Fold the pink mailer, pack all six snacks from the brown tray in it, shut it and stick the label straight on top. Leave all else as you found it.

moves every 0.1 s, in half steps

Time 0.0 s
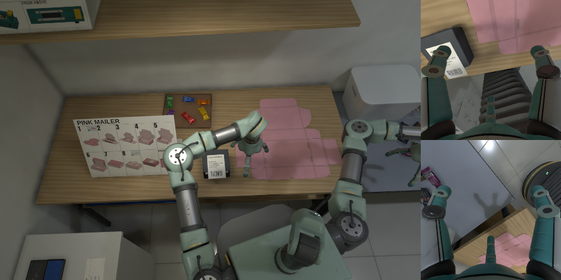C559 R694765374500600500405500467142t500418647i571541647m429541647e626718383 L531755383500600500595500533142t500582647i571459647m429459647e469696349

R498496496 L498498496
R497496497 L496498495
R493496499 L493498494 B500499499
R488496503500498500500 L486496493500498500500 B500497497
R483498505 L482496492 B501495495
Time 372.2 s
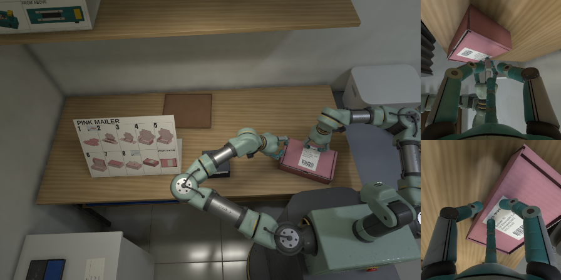C559 R608776407504600506464507407037t500474647i526510647m478513646e675722399 L567758396567569527438533572027t500522647i519489647m481489647e472724337

R469506477i497498500
R476506460i497499500
R480506453i497503500
R488506461i498505501
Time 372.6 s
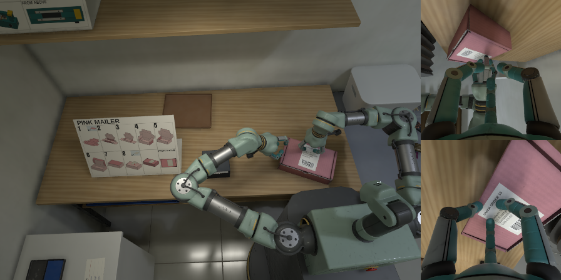C559 R603777402504600507465508407032t500474647i523505646m479510645e671722399 L566758396567569527438533571027t500522647i519489647m481489647e472724336

Ri499507501m498503502
R499504489i501505501m497504502
Ri501506502m497505503
Ri502507502
Ri502507502m496506503
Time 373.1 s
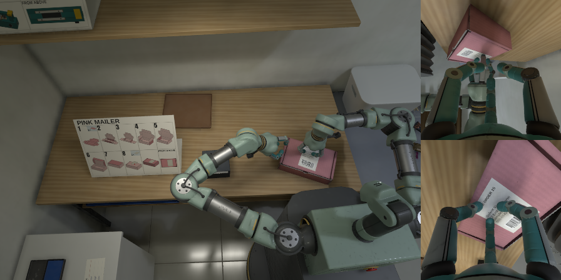C559 R602777400504600507464508407031t500474647i520510646m480509646e670723400 L566758396567569527438533572027t500522647i519489647m481489647e472724336

R502498494t500495500i508510502m490510502 L498492499t500507500i506497500m494497500
R502480494t500486500i518515501m480516501 L486478504t500515500i513493500m487492500
R506454493t500479499i528519499m470521499 L474464509t500522500i520489500m481489500
R512420493t500475500i528516498m468519497 L468454512t500525500i523487500m477487500
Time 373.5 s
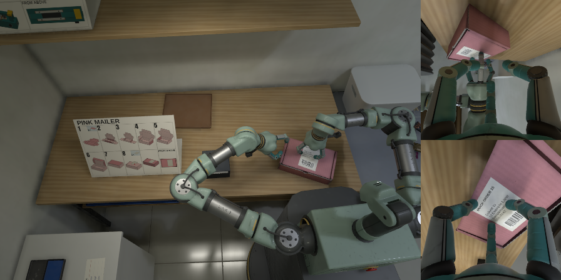C559 R602774400504600507465508407068t500461647i535524647m463523647e669721399 L564756396567569527438533572054t500536647i530483647m470483647e471724335

R532400490t500474500i522510499m478511499 L466452511t500526500i524486500m476486500
R560402488t500477500i519508500m483508500 L466450511t500525500i524486500m476486500
R585414485t500474499i519509500m484508501 L471456508t500527499i524486499m476486499
R605430482t500482500i514507500 L484472506t500520500i519489499m481489499
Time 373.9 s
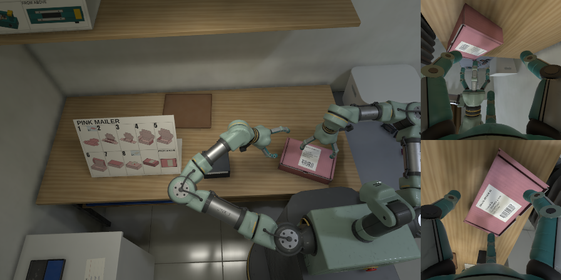C559 R609759398504600507465508407131t500429647i563537647m436538647e677710396 L558748399568569527438533572122t500570647i560466648m441466648e471722333

R612436478 L493486502
R615440476t500497500 Lt500505500
R600448478
R565466485
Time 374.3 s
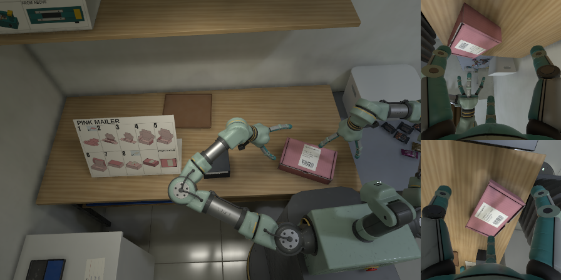C559 R628749395503600507465508407142t500418647i571541647m429541647e695704389 L557747399567569527438533572142t500582647i571459647m429459647e471721333

R532484490
Lt500499500
hold
R501498498
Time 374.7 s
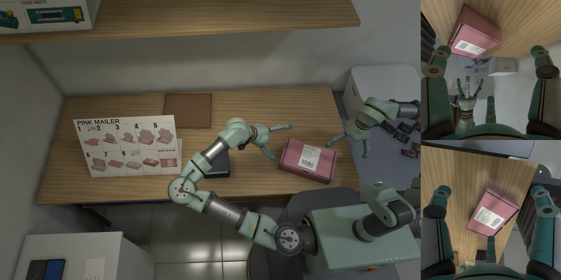C559 R632747394504600507465508407142t500418647i571541647m429541647e698703387 L557747399567569527438533571142t500582647i571459647m429459647e471721333

hold
hold
hold
hold
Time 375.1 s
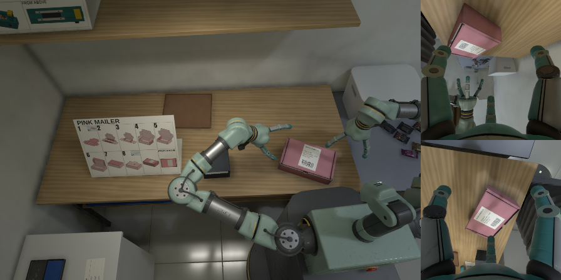C559 R632747394504600507465508407142t500418647i571541647m429541647e698703387 L557747399567569527438533572142t500582647i571459647m429459647e471721333

hold
hold
hold
hold
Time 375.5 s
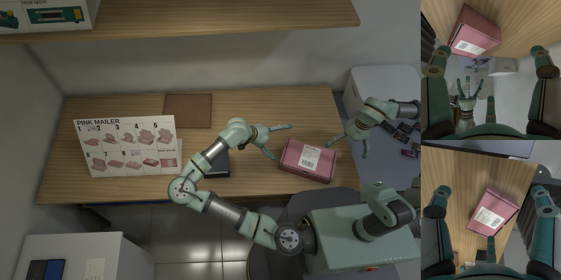C559 R631747394504600507465508407142t500418647i571541647m429541647e698703387 L557747399567569527438533572142t500582647i571459647m429459647e471721333

done
